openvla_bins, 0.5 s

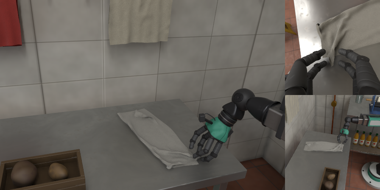R 199 205 942, -53 77 35, -10 -46 88, 32, tips 18 -25 146, 18 23 146, -18 23 146, -18 -24 146. Camera 1350, 5 -89 -46

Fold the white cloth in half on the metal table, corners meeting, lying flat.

128 122 125 128 128 128 81 128 127 128 128 128 128 128 129 128 128 128 128
